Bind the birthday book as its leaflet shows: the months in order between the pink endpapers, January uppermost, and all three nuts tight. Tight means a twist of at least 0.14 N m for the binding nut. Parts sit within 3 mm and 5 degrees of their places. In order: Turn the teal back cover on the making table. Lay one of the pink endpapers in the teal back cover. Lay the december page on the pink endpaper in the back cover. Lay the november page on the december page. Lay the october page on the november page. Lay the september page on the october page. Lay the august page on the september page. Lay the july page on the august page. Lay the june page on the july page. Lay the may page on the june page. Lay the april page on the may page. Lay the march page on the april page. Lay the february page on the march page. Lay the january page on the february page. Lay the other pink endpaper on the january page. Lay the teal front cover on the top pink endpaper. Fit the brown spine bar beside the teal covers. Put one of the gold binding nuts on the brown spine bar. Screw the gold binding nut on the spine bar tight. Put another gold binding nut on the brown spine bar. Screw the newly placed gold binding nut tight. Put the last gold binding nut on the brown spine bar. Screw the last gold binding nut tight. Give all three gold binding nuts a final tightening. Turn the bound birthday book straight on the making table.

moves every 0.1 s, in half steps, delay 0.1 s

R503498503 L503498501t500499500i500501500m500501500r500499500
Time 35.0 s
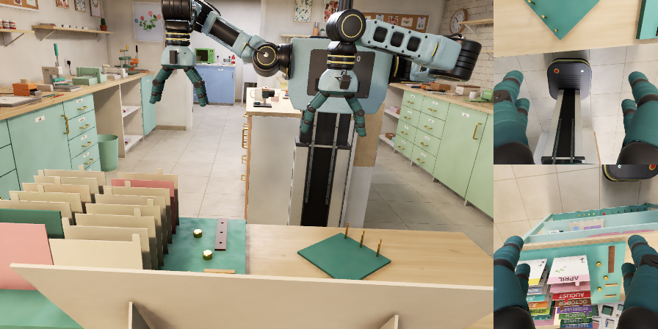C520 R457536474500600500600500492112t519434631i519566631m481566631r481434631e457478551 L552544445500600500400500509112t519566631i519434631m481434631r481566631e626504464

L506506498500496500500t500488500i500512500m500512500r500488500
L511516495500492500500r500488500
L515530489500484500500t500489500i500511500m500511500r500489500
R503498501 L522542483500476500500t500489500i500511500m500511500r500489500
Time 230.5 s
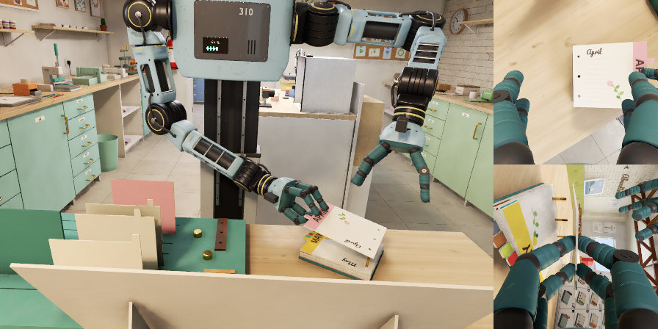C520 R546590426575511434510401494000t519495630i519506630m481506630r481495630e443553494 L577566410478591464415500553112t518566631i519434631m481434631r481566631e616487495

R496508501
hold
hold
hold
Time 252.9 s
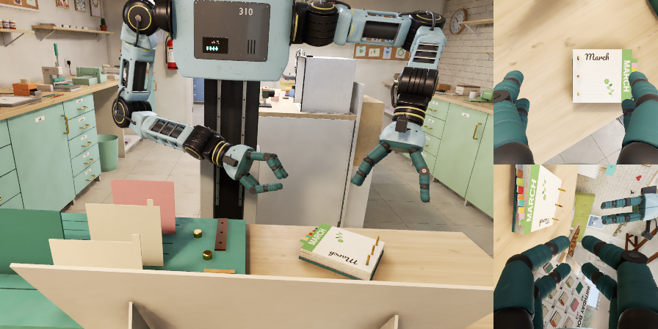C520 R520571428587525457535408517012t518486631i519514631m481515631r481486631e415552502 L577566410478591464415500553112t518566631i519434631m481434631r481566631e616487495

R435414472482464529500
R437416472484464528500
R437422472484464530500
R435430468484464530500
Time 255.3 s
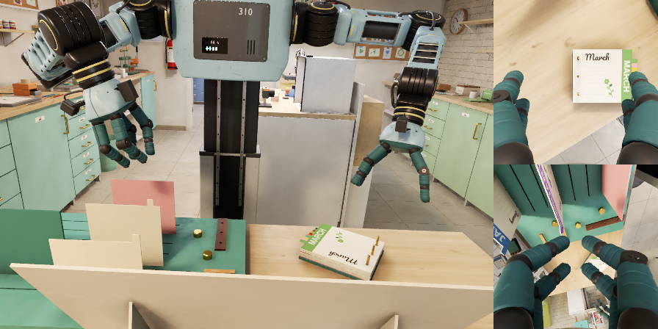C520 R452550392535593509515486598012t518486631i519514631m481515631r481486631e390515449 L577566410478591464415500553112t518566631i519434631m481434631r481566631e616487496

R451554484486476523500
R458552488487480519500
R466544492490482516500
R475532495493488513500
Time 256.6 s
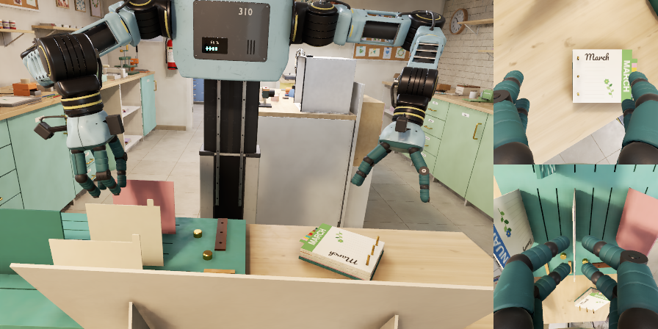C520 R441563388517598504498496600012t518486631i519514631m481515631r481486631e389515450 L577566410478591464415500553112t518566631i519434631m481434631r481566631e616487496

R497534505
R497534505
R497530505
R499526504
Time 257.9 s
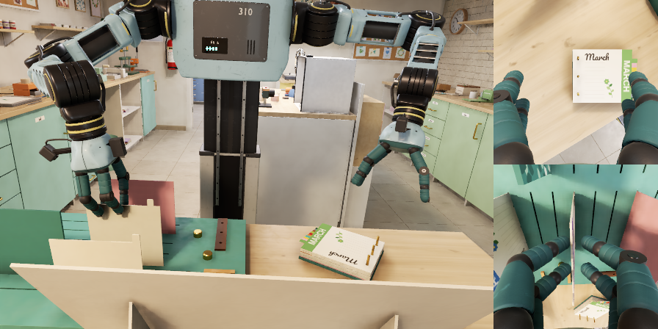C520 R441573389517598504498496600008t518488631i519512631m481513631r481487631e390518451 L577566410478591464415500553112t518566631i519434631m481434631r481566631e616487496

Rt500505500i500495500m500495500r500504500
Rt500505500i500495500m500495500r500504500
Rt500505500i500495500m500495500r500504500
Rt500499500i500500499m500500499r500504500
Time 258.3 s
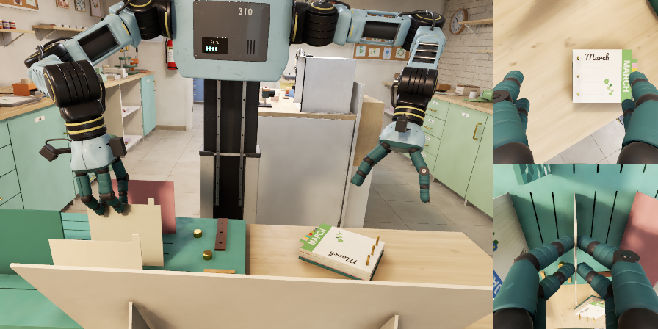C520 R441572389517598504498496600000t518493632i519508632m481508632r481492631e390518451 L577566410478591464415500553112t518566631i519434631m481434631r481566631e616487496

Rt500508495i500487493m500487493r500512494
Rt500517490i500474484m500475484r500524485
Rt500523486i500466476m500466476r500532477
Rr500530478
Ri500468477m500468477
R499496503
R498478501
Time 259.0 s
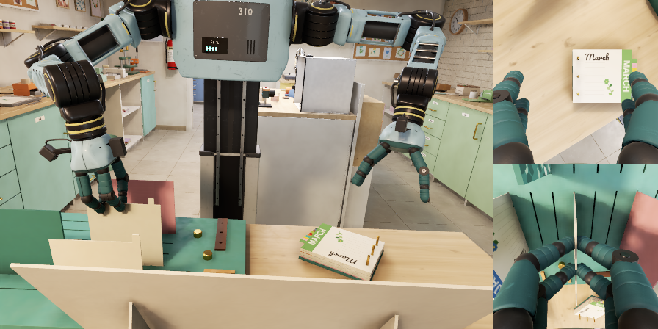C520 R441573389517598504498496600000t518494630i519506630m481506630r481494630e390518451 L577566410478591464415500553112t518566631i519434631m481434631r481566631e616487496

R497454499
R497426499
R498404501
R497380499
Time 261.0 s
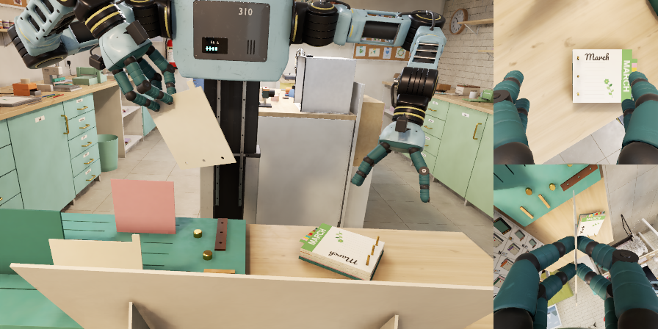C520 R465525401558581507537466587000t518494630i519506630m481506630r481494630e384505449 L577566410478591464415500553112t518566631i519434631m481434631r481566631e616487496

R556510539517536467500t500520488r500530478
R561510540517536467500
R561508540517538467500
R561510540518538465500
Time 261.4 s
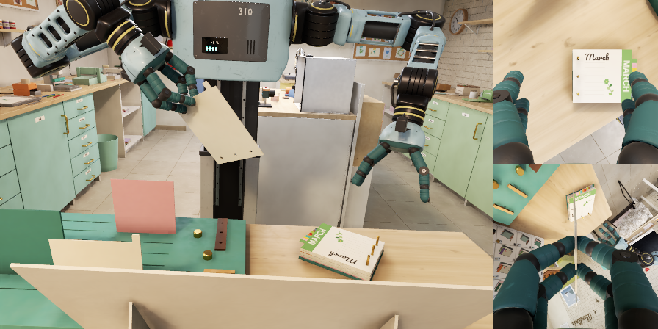C520 R475527407572569501547451574000t518494630i519506630m481506630r481494630e381510455 L577566410478591464415500553112t518566631i519434631m481434631r481566631e616487496

R561512540518536465500
R561518540518536465500
R564524539517536467500
R567536540517538467500
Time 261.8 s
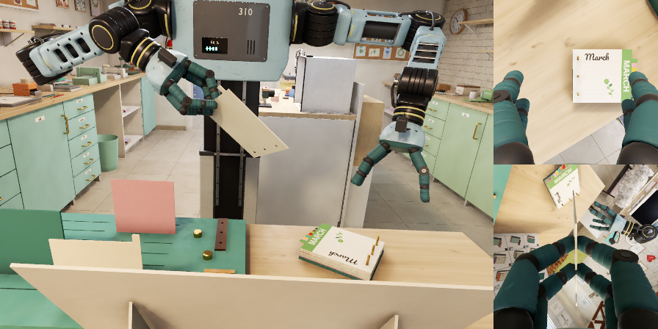C520 R486529413583555491550435557000t518494630i519506630m481506630r481495630e380515460 L577566410478591464415500553112t518566631i519434631m481434631r481566631e616487496

R569546541517538467500
R572560543516536466500
R576570543516536466500
R581584546516536466500
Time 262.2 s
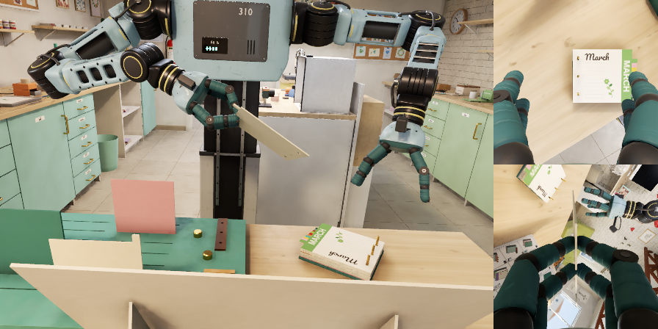C520 R496535418587544479548423542000t518495630i519506630m481506630r481495630e382523466 L577566410478591464415500553112t518566631i519434631m481434631r481566631e616487496

R586592547517536467500e599630616
R588602546517538467500e627630653
R587610544519538467500e647608676
R583614545520540469500e652574679
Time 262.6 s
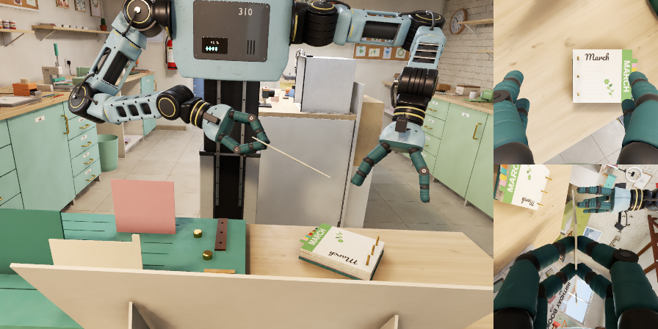C520 R512552425589528464537410523000t518495630i519506630m481506630r481495630e395543481 L577566410478591464415500553112t518566631i519434631m481434631r481566631e616487496

R584614547518540469500e649540661
R584612547518540471500
R586610540518538471500
R589598525517534474500
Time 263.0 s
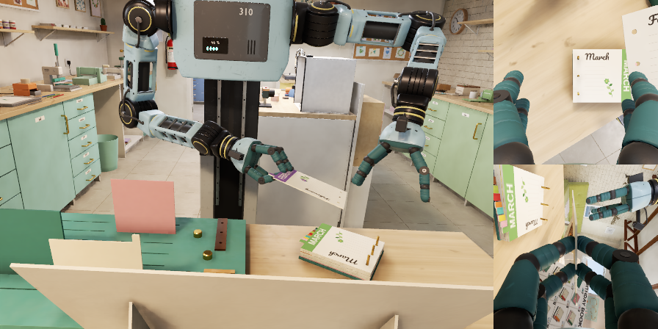C520 R527570432583517447523403506000t518495630i519506630m481506630r481495630e418552506 L577566410478591464415500553112t518566631i519434631m481434631r481566631e616487495

R592584505514528479500
R588560485510520484500
R578542474506514492500
R555536476
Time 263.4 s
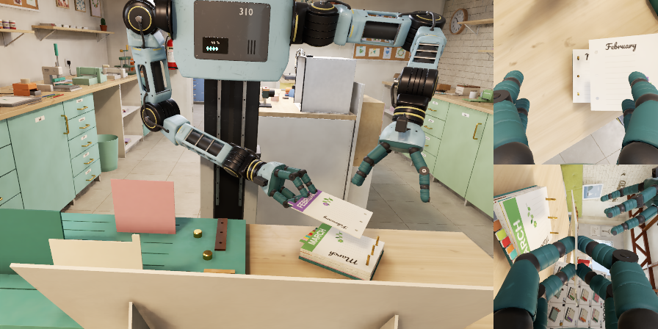C520 R540582432577511437512401497000t518495630i519506630m481506630r481495630e435553506 L577566410478591464415500553112t518566631i519434631m481434631r481566631e616487495

R533536485502504499500
R515532495
R504524499
R498516501
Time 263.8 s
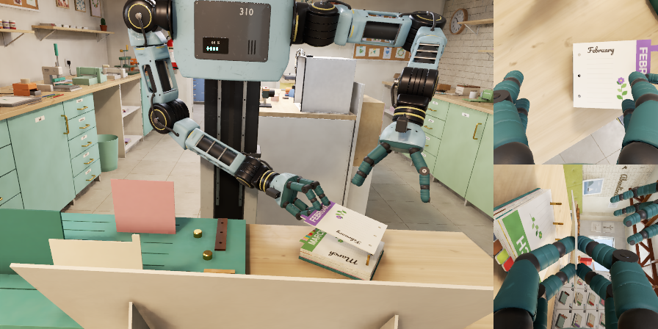C520 R548588428575511434510401495000t518495630i519506630m481506630r481495630e444553498 L577566410478591464415500553112t518566631i519434631m481434631r481566631e616487495

hold
hold
hold
hold
R499502504
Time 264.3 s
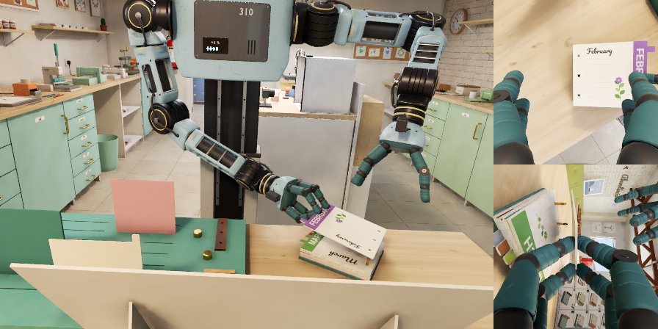C520 R548590428575511434510401495000t518495630i519506630m481506630r481495630e444553496 L577566410478591464415500553112t518566631i519434631m481434631r481566631e616487495

R499506504499500498500t500519489i500467476r500530477
R499508504
R499508503
hold
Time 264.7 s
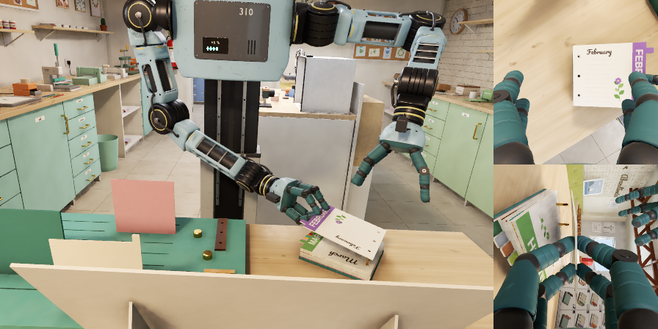C520 R548591429575510434509401495000t518495630i519506630m481506630r481495630e444552496 L577566410478591464415500553112t518566631i519434631m481434631r481566631e616487495

R499502503
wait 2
R499500503
R499502503
R498504501
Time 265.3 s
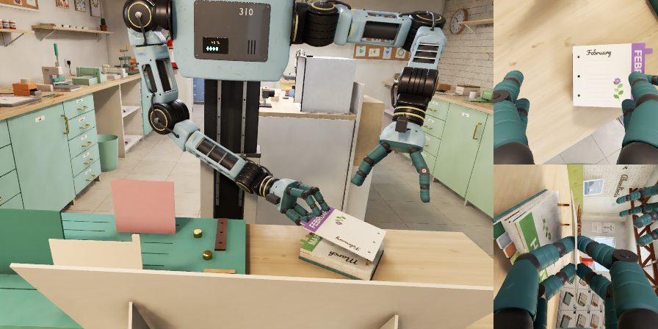C520 R548592429575510434509401495000t518495630i519506630m481506630r481495630e444552495 L577566410478591464415500553112t518566631i519434631m481434631r481566631e616487495

R498506501e499500484
R498506501
R498508501
R496508501
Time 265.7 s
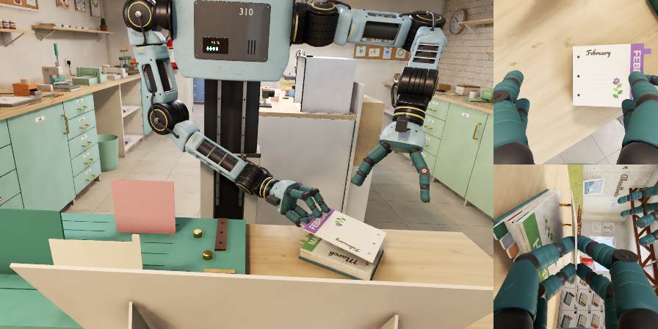C520 R548593429575510434509401495000t518495630i519506630m481506630r481495630e444552493 L577566410478591464415500553112t518566631i519434631m481434631r481566631e616487495

hold
R499504503e500498487
R499506503
hold
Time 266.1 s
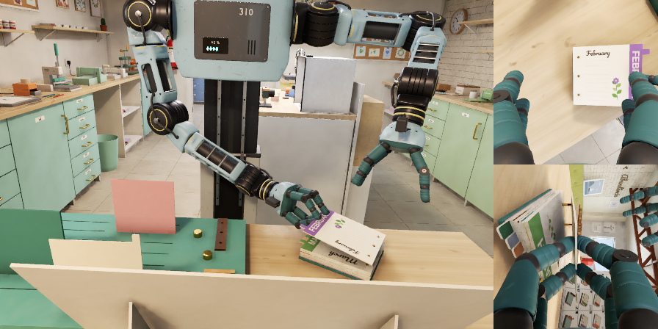C520 R548594429575510434509401495000t518495630i519506630m481506630r481495630e444552492 L577566410478591464415500553112t518566631i519434631m481434631r481566631e616487495

hold
R498498501
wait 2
Rt500510496i500482490m500482491r500517491
Rt500499500i500499500m500499500r500499500
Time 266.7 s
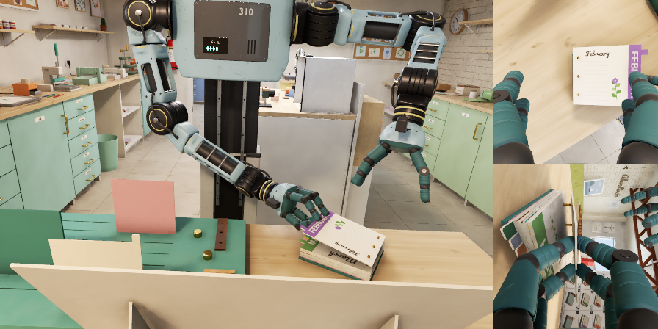C520 R548595429575510434509401495000t518495630i519506630m481506630r481495630e444552491 L577566410478591464415500553112t518566631i519434631m481434631r481566631e616487495

Rt500498500i500502500m500502500r500498500
Rt500496500i500504500m500504500r500496500
Rt500495500i500506500m500506500r500495500
Rt500494500i500506500m500506500r500494500
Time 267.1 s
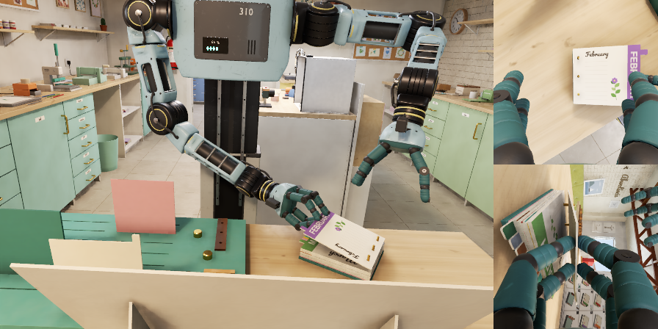C520 R548595429575510434509401495001t518492630i519509631m481509631r481492630e444552491 L577566410478591464415500553112t518566631i519434631m481434631r481566631e616487495

Rt500496501m500504500
hold
R495500504r500499501
R491498505
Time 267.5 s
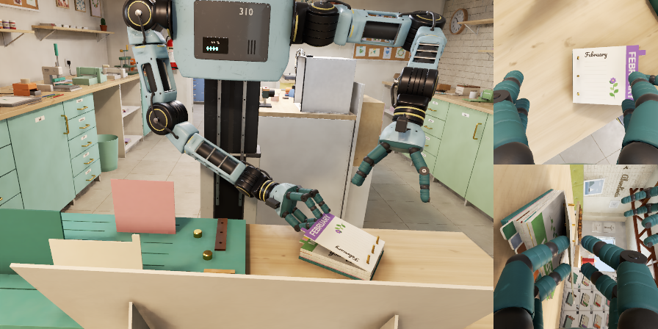C520 R548595429575510434509401495012t518486631i519514631m481514631r481486630e444552491 L577566410478591464415500553112t518566631i519434631m481434631r481566631e616487495

R485498511
R478498515
R471498520
R465496521
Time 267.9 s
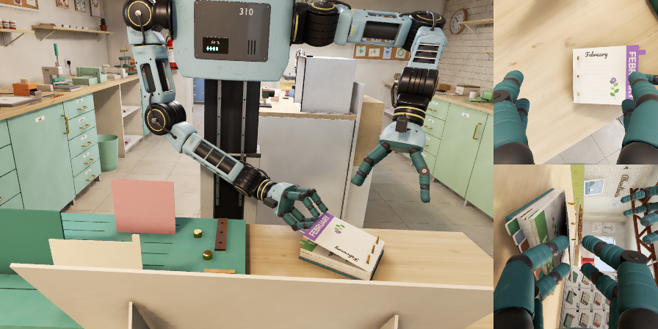C520 R546595430575511434510401495013t518486631i519515631m481514631r481486631e442553492 L577566410478591464415500553112t518566631i519434631m481434631r481566631e616487495

R455490524498498501500
R445484524497494505500
R447480519495492506500
R464484513
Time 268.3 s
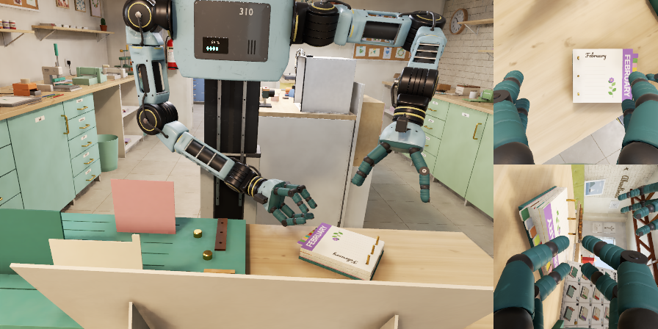C520 R539593433575511435511401495013t518486631i519515631m481514631r481486631e434554496 L577566410478591464415500553112t518566631i519434631m481434631r481566631e616487495

hold
hold
hold
R498500501
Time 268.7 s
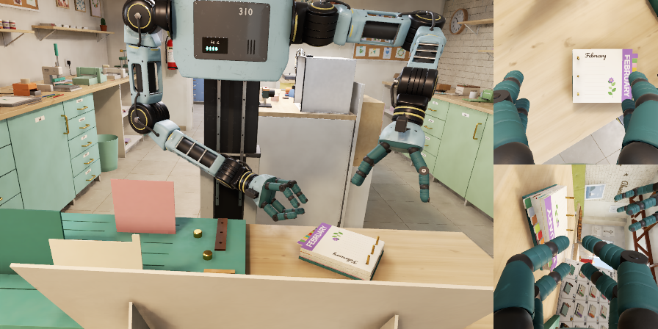C520 R535592435577512437513401497013t518486631i519515631m481514631r481486631e429554498 L577566410478591464415500553112t518566631i519434631m481434631r481566631e616487495

R494496500498498501500
R477474488494490508500
R459446477491480518500
R447424470487472525500
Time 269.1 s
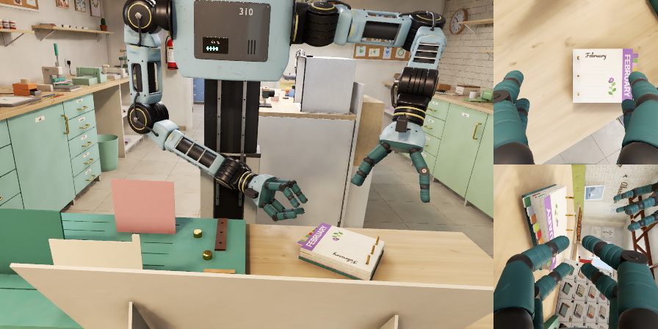C520 R534591434578512438514401498013t518486631i519515631m481514631r481486631e427554498 L577566410478591464415500553112t518566631i519434631m481434631r481566631e616487495

R440414468484468528500
R439412471482466529500e441492491
R438412469482464529500
R437412465482464529500
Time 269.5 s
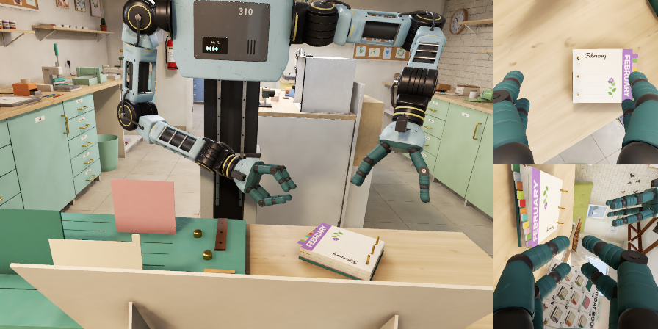C520 R527580430584519449526404507013t518486631i519515631m481514631r481486631e418553501 L577566410478591464415500553112t518566631i519434631m481434631r481566631e616487495

R437410465484466528500
R434410464484466528500
R434412464482466529500
R431420461482464529500
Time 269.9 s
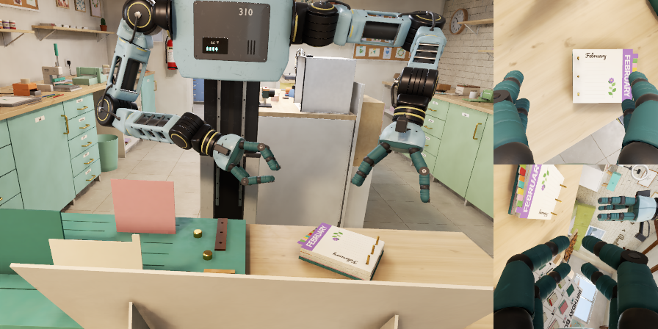C520 R515564423589531465540412525013t518486631i519515631m481514631r481486631e406550490 L577566410478591464415500553112t518566631i519434631m481434631r481566631e616487495

R431428459482464529500
R431438452484464528500
R431448448484464530500
R432458444484464530500
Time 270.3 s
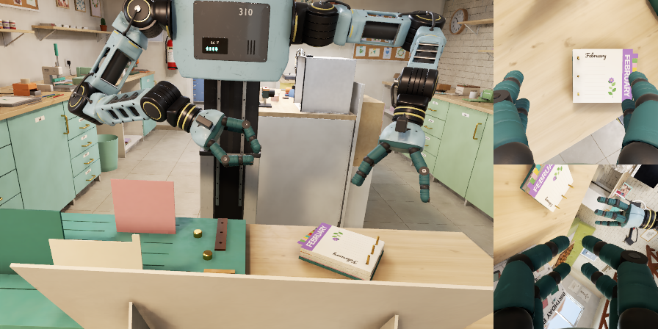C520 R504553417588543479548423542013t518486631i519515631m481514631r481486631e396541475 L577566410478591464415500553112t518566631i519434631m481434631r481566631e616487496

R433468441484464530500
R434478437484466528500
R432486431484466528500
R430490430482466531500
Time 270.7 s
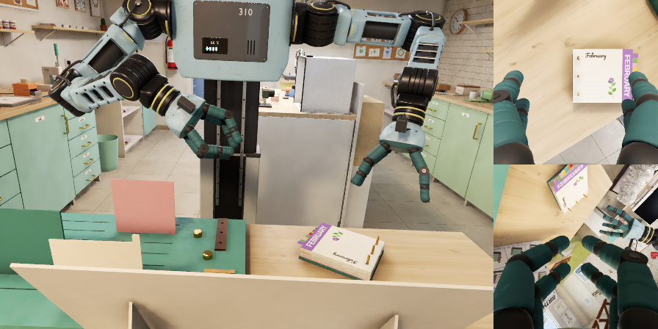C520 R493547407582556492549436559013t518486631i519515631m481514631r481486631e393533463 L577566410478591464415500553112t518566631i519434631m481434631r481566631e616487496

R428492430482466531500
R428494430482466531500
R430498432484466530500
R430500432484466530500
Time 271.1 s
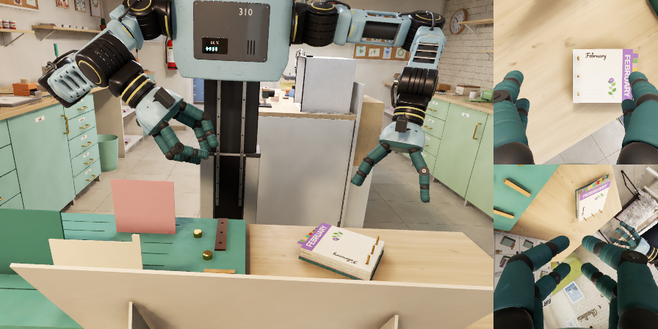C520 R481547395573569501545451574013t518486631i519515631m481514631r481486631e394525453 L577566410478591464415500553112t518566631i519434631m481434631r481566631e616487496

R430500432482466531500
R430502430482466531500
R429502428482466531500
R431502427482466531500
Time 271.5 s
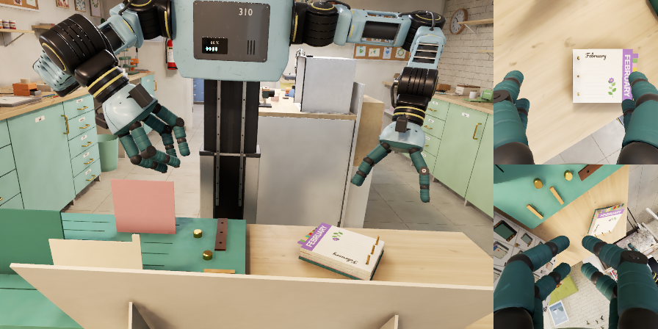C520 R469547384559580508536465587013t518486631i519515631m481514631r481486631e399517444 L577566410478591464415500553112t518566631i519434631m481434631r481566631e616487496

R431502427481468533500
R430506432481468533500
R432514437481468533500
R435528445482468531500
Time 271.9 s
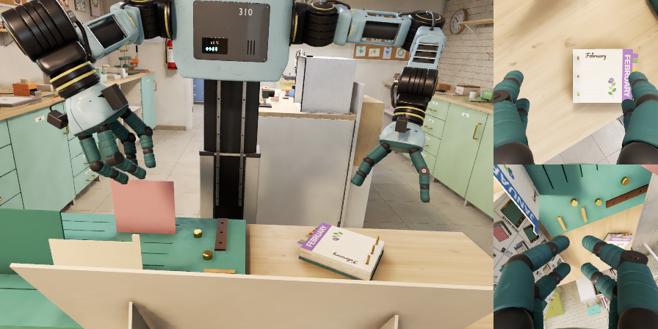C520 R458548371543590510523479595013t518486631i519515631m481514631r481486631e406508436 L577566410478591464415500553112t518566631i519434631m481434631r481566631e616487496

R440542454482470529500
R444552463485474526500
R451554471486478523500
R459548477487482519500
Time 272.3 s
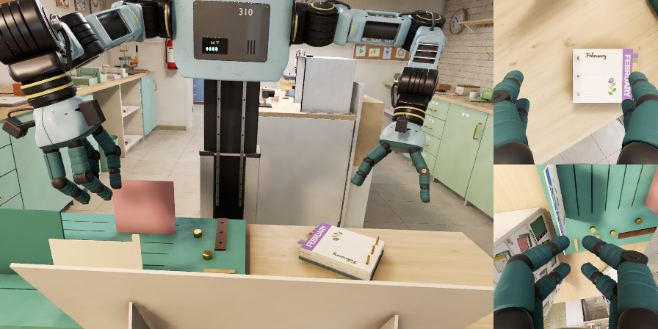C520 R449553363529595508509489599013t518486631i519515631m481514631r481486631e412503432 L577566410478591464415500553112t518566631i519434631m481434631r481566631e616487496

R469540482490486516500
R478528490493490511500
R489514497
hold
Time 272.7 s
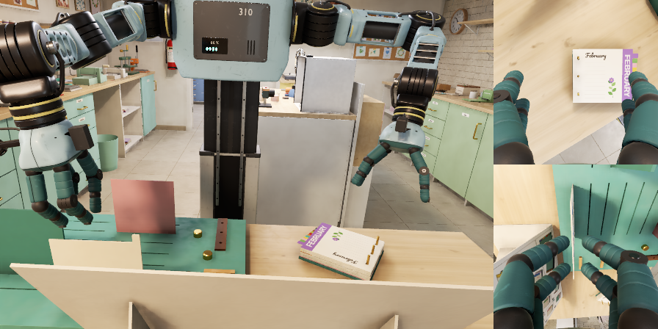C520 R442560359519598505499495600013t518486631i519515631m481514631r481486631e417502431 L577566410478591464415500553112t518566631i519434631m481434631r481566631e616487496

hold
hold
hold
R499506504
R502512506
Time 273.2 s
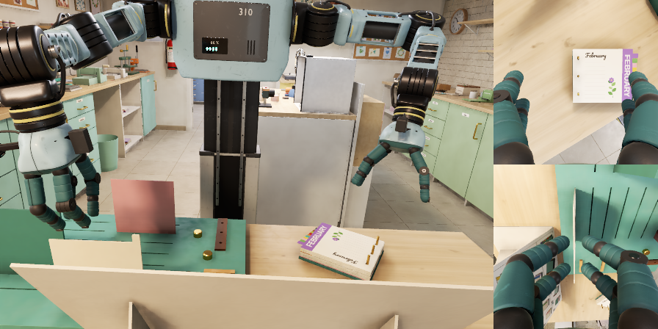C520 R441561358517598504498496600013t518486631i519515631m481514631r481486631e417502431 L577566410478591464415500553112t518566631i519434631m481434631r481566631e616487496

R502520508
R502526508
R500532506
R498534507
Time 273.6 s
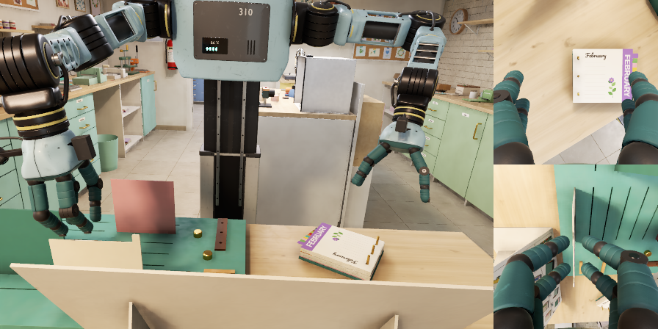C520 R442564359517598504498496600013t518486631i519515631m481514631r481486631e417503432 L577566410478591464415500553112t518566631i519434631m481434631r481566631e616487496

R497534505
R497530505
R497524505
R497518503
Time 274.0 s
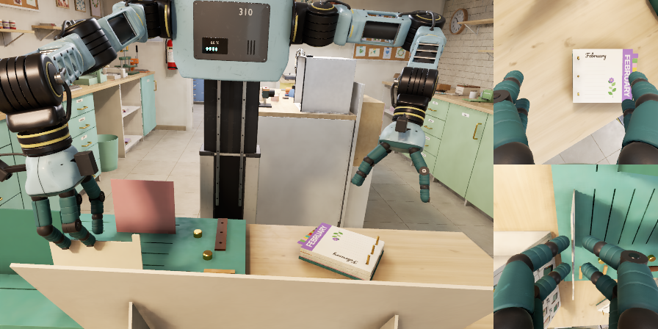C520 R442570359517598504498496600013t518486631i519515631m481514631r481486631e419505432 L577566410478591464415500553112t518566631i519434631m481434631r481566631e616487496

R497512503
hold
hold
hold
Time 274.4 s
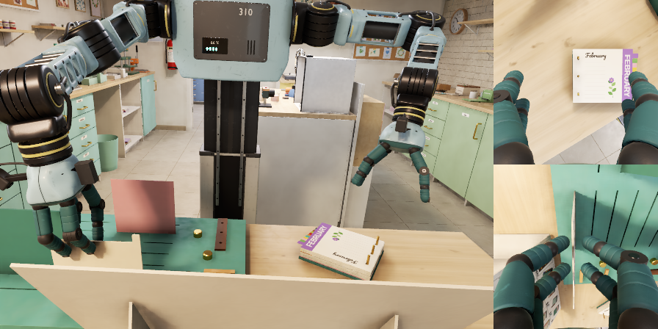C520 R442573359517598504498496600013t518486631i519515631m481514631r481486631e421506432 L577566410478591464415500553112t518566631i519434631m481434631r481566631e616487496

hold
hold
hold
R498498507
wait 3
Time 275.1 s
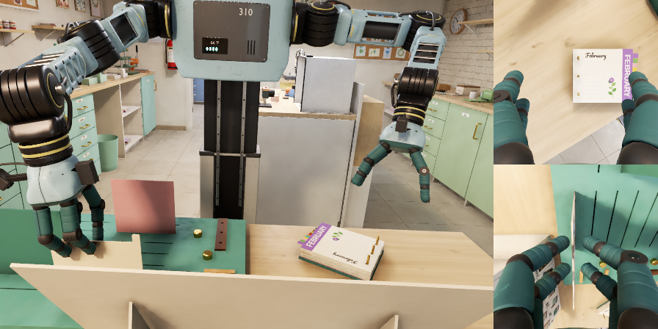C520 R442573359517598504498496600013t518486631i519515631m481514631r481486631e420506432 L577566410478591464415500553112t518566631i519434631m481434631r481566631e616487496

hold
Rt500505500i500495500m500496500r500506500
hold
Rt500505500i500495500m500496500r500506500
Rt500505500i500495500m500495500r500506500
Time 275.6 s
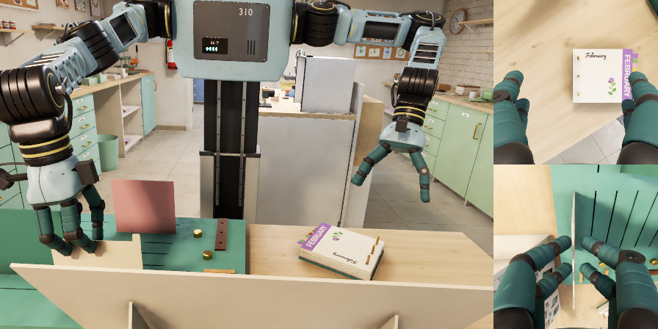C520 R442573359517598504498496600006t518489631i519512631m481512631r481489631e420506432 L577566410478591464415500553112t518566631i519434631m481434631r481566631e616487496

Rt500505500i500495500r500505500
Rt500504500i500495500m500495500
Rt500505498i500493497m500494497r500508496
Rt500513492i500480488m500480489r500521487
